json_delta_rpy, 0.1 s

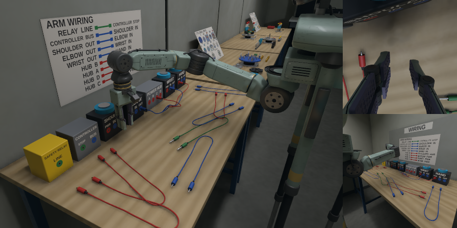R 736 318 89, 0 0 -100, -28 -96 0, 30. Base. Camera 203 954 547, 41 -79 -46, -89 -46 0

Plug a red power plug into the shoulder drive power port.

{"arm": {"position": {"x": -2.2, "y": 22.3, "z": -4.6}, "rotation": {"roll": 0.0, "pitch": -0.1, "yaw": -0.8}}}
